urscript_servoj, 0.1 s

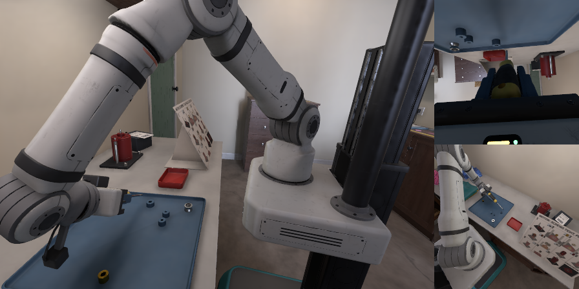R joints -51 51 93 -40 86 -26, 458 262 885, 13 -85 -51, 99 15 0, 33. Torso joints 484. Base. Camera 156 613 1164, 19 -93 -31, -97 -22 6
servoj([-0.8857, 0.8941, 1.6188, -0.6951, 1.5016, -0.4536])
rq_move(178)
set_torso([0.484])
set_base([0.000, 0.000, 0.0000])

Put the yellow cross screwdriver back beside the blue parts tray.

servoj([-0.8920, 0.9285, 1.6068, -0.6931, 1.4908, -0.4354])
rq_move(199)
